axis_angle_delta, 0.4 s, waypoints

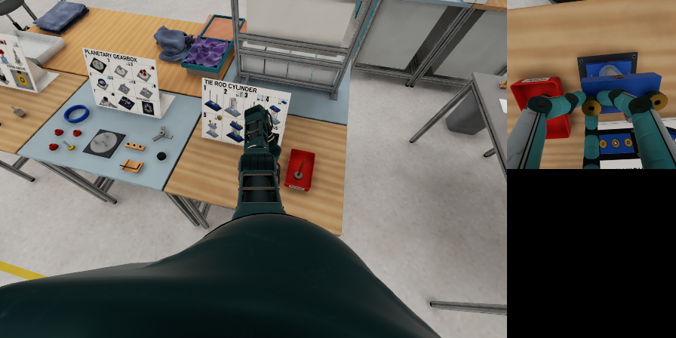R 545 57 957, -1 -1 -100, 61 79 -1, 19, tips 0 -17 152, 15 9 152, -17 10 152. Base. Camera 96 15 1720, 48 11 -87, 21 -98 0

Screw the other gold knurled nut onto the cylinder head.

position: 0.0 -0.1 0.1; rotation: 0.29 -0.31 0.90 0.4; gripper: 2.2; thumb: 0.0 -0.2 0.0; index: 0.2 0.1 0.1; middle: -0.2 0.1 0.0
base: 0.0 0.0 0.0
